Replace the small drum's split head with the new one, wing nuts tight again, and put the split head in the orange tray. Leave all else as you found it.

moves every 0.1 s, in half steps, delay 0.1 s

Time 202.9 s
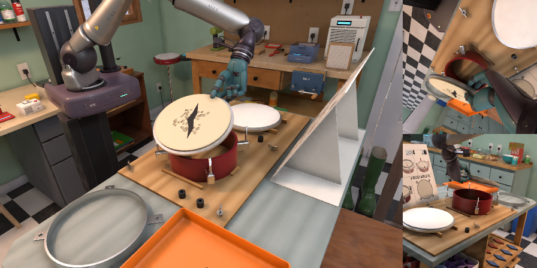C530 R509569421441518421511598514000t518543621i528555624m505557623r490543556l478542551e461494467

R496480500
hold
Rt504533478i495482491
hold
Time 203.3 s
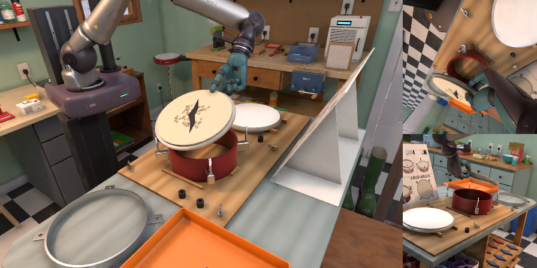C530 R509566421441518421511598514000t517544620i525557624m503556623r490543556l478542551e459493467

hold
hold
Rt503535477m502484491
hold
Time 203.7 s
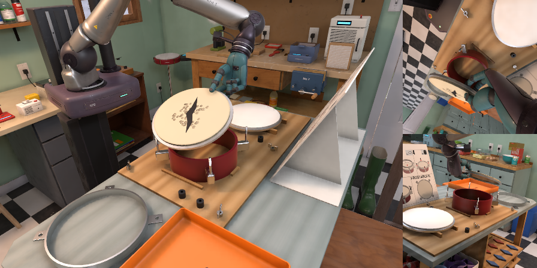C530 R509566421441518421511598514000t518543621i529555623m503557623r490543556l478542551e459493467

R496498499i491483491
Ri491483491m497485492
hold
hold
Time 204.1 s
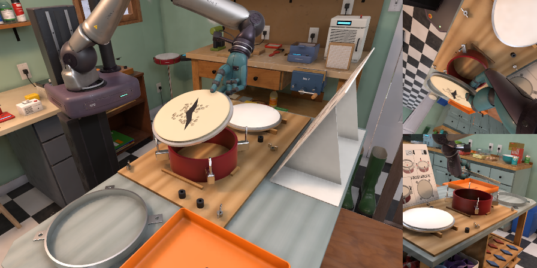C530 R509566421441518421510598514000t515544620i518557623m507556623r490543556l478542551e459493467

Ri503482492
hold
B501499500
B506492500
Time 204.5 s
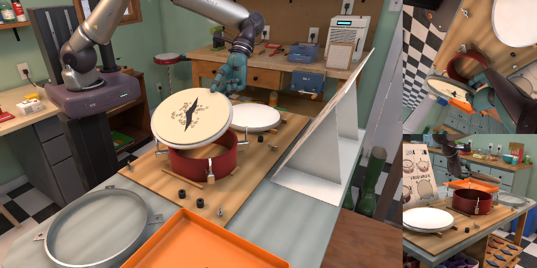C530 R509566421441518421510598514000t515544620i528555623m506557623r490543556l478542551e459493467

Rt506534477i492484492m499483491 B515481500
B523470500
B527466500
Rt507536476i491483491m505481489 B523470500
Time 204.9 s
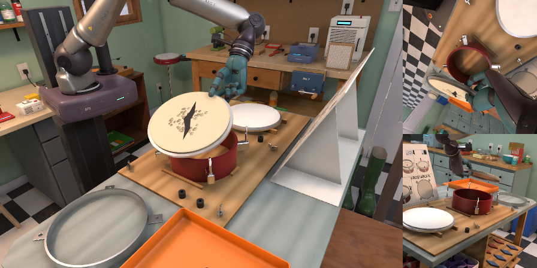C530 R507566410441518421511598514000t515543621i529554623m500557623r490543556l478542551e458493458

B514482500
hold
Rt507534477m501485492
hold
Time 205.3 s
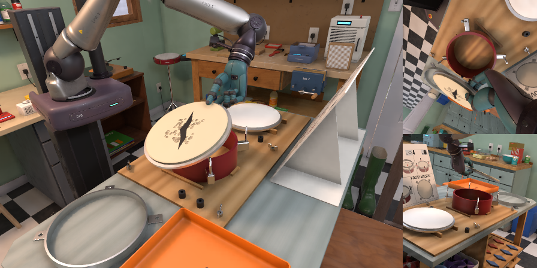C530 R505566401441518421511598514000t516544620i521557624m505555623r490543556l478542551e456493448

hold
hold
hold
hold
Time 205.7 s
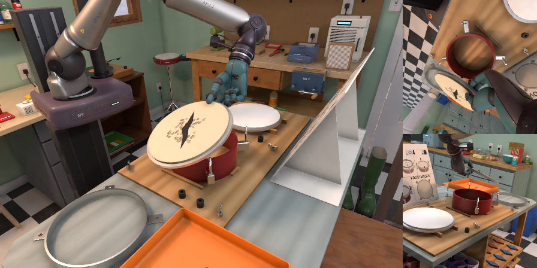C530 R506566402441518421510598514000t516544620i521557624m504555623r490543556l478542551e456493448

hold
R490498477500492500500
R482500448500482500500
R472500413500470500500
R464500391500460500500
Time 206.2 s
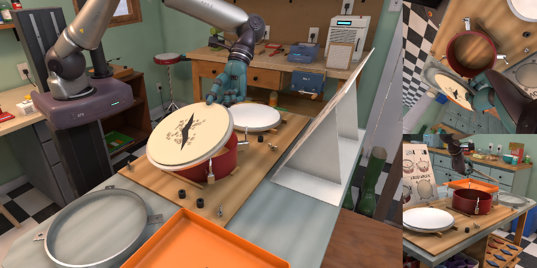C530 R505566398444518419510598515000t516544620i521557624m504555623r490543556l478542551e455492447

R459498378500456500500t505534476i499480491
R456498373500454500500
R457498371500452500500
R460498370498452499500t505533477i503481492m501488492
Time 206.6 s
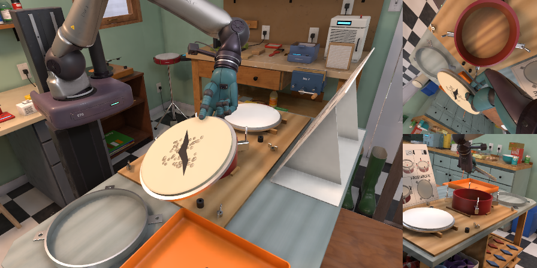C530 R500566379464518408506598517000t517545620i517558624m504554623r490543556l478542551e447485442

R459500367498452499500
R456500368500452500500
R455506370500452500500t503533478i503479491m504488493
R459512378500454500500
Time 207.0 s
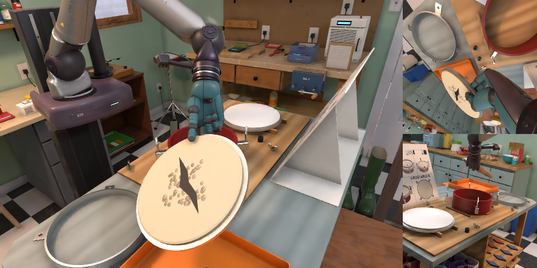C530 R495567356491517402501599517000t517545620i516558624m501552621r490543556l478542551e439481435

R468536399500462500500
R478560426500474500500t500536475i492480490
R487580458500486500500
R490584481
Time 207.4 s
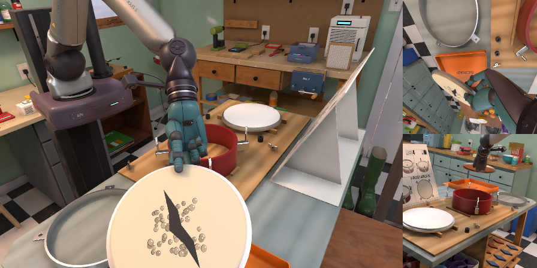C530 R491572338513517402497598517000t519543621i528556624m501554622r490543556l478542551e434481427

R495570496t502535476m504486491
R496550500
R496526500
Rt502535476m502488493
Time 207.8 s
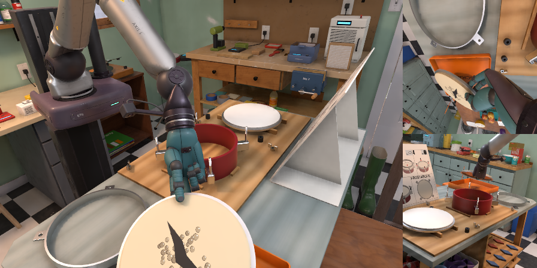C530 R490584335515517403497598517000t517544620i523557624m503554622r490543556l478542551e440487425

hold
Rt502535476m500489494
Rm497490495
hold
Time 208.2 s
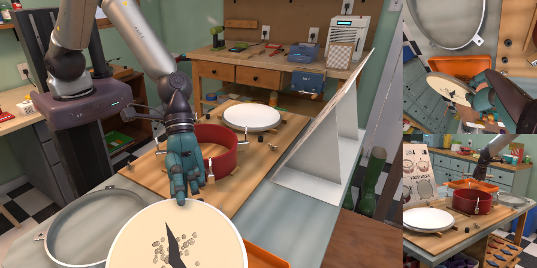C530 R490586336515517403497598517000t515544620i523556624m508556623r490543556l478542551e441487425

R503506499t505534477i497481491m499487494
R513522501m499485493
R521534502501500498500
R525542503i502483492m498486493
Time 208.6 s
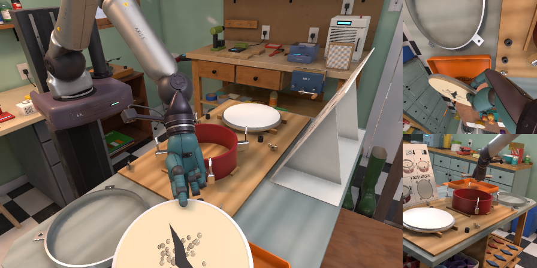C530 R491587335515517403497598517000t512545620i518556623m507557623r490543556l478542551e442488424

R518540503
R509536504503500499500
R503532503504500500500t508533477i501481492m500484492
R499528502504500500500
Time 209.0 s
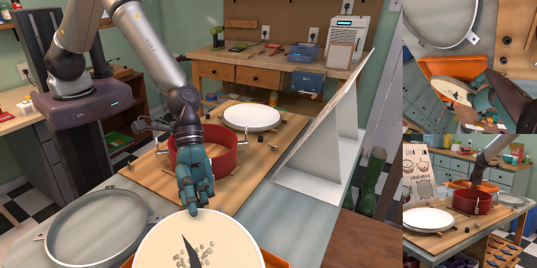C530 R495594336515518403497598518000t512545620i519557624m504557623r490543556l478542551e447493423

R494522498512500503500t504519491i502489496m502491496
R490514494524500505500t500501500i501498500m503500500
R485508490535500505500t500498500i501502500m502503501
R482504486543500505500t499496500i499504500m500505501
